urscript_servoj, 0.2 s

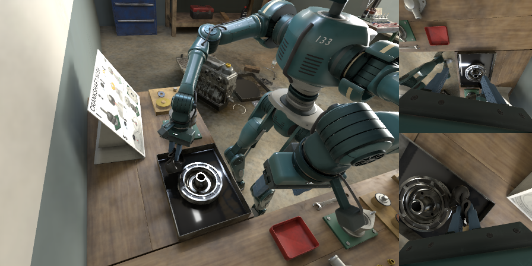R joints 84 4 -112 53 -84 53 11, 601 3 89, 21 18 -96, 64 -77 0, 13. L joints 109 48 -103 64 -67 98 82, 535 346 334, -9 -19 -98, 91 -42 0, 76. Torso joints 456. Base. Camera 819 443 699, -42 -58 -70, -86 49 11
servoj([1.4734, 0.0686, -1.9503, 0.9328, -1.4675, 0.9317, 0.1902]) # right
rq_move(225) # right
servoj([1.8983, 0.8401, -1.7903, 1.1244, -1.1776, 1.7178, 1.4319]) # left
rq_move(80) # left
set_torso([0.456])
set_base([0.000, 0.000, 0.0000])

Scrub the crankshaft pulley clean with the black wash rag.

servoj([1.5056, 0.0825, -1.9742, 1.0652, -1.5491, 0.8393, 0.3451]) # right
rq_move(237) # right
servoj([1.8986, 0.8391, -1.7904, 1.1250, -1.1779, 1.7176, 1.4335]) # left
set_base([0.000, 0.000, -0.0001])
